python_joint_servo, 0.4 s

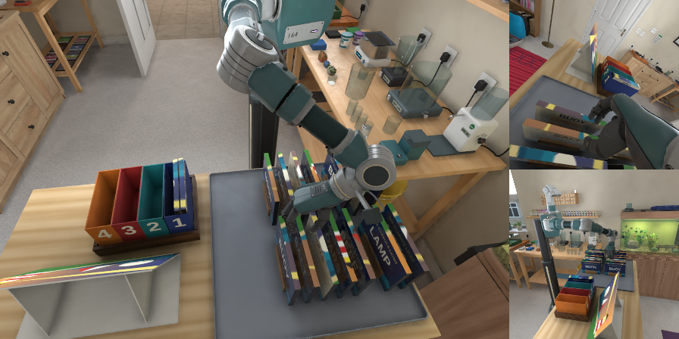R joints 92 23 -119 65 -95 99 -18, 608 -234 186, 9 -7 -99, -48 -87 2, 32, tips 14 24 124, 24 70 125, 6 71 126, -10 40 66, -22 39 59. Torso joints 845. Base. Camera 844 -474 757, -60 27 -76, 40 92 1
arm.servo_j([1.601, 0.404, -2.075, 1.126, -1.660, 1.731, -0.319])
arm.gripper.move(0.032)
arm.move_thumb(0.014, 0.024, 0.124)
arm.move_index(0.024, 0.070, 0.125)
arm.move_middle(0.006, 0.071, 0.126)
arm.move_ring(-0.010, 0.040, 0.066)
arm.move_little(-0.022, 0.039, 0.059)
torso.move(0.845)
base.move(0.000, 0.000, 0.000)

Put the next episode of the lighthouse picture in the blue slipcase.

arm.servo_j([1.554, 0.280, -2.086, 0.991, -1.744, 1.627, -0.507])
arm.gripper.move(0.031)
arm.move_middle(0.006, 0.070, 0.126)
arm.move_little(-0.022, 0.039, 0.060)
